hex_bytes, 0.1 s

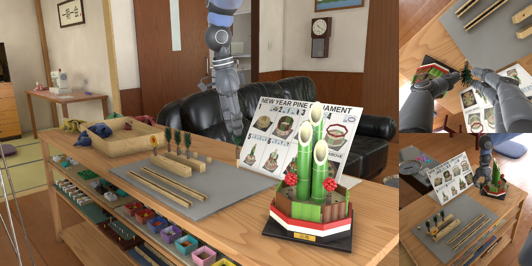R 100 237 960, 18 98 3, -6 -2 100, 24, tips 0 -23 176, 15 22 178, -15 24 178. Camera 476, -1 25 97, 100 4 0

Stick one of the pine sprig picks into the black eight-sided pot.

6FD71580883C7F5996F1D800800800800800800800800800
